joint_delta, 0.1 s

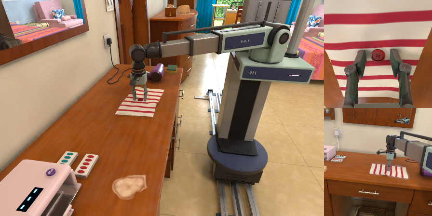R joints 66 86 121 121 0 -86 -66, 336 -639 20, 0 0 -100, 1 -100 0, 43. Torso joints 587. Base. Camera 1211 -388 505, -85 -13 -52, -16 99 1

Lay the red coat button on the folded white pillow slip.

R495530500500500470506503 B500500500
